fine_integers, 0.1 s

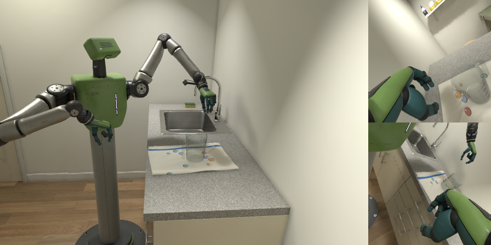R 349 -71 164, 8 10 -99, -18 98 9, 20, tips 15 22 124, 15 71 125, 6 44 74, -10 40 66, -21 39 60. L 386 507 256, 27 -3 -96, -95 14 -27, 35, tips 15 -22 124, 24 -72 125, 6 -72 125, -10 -40 66, -22 -39 59. Camera 1493 -336 701, -79 50 -36, 52 86 4
34910,-7116,16411,-2671,30417,1464,2008,1500,2235,12433,1538,7105,12536,634,4380,7433,-984,4028,6576,-2127,3880,5959,38618,50737,25562,-19277,22201,-2955,3545,1490,-2158,12409,2424,-7227,12539,629,-7181,12512,-1012,-4013,6582,-2168,-3943,5946

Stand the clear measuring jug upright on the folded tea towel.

34897,-7129,16405,-2662,30420,1473,2015,1512,2215,12435,1528,7113,12533,626,4396,7404,-989,4055,6552,-2047,3889,5932,38584,50948,25659,-19301,22181,-2926,3550,1508,-2173,12396,2422,-7232,12537,630,-7188,12558,-1017,-4011,6586,-2131,-3905,5922
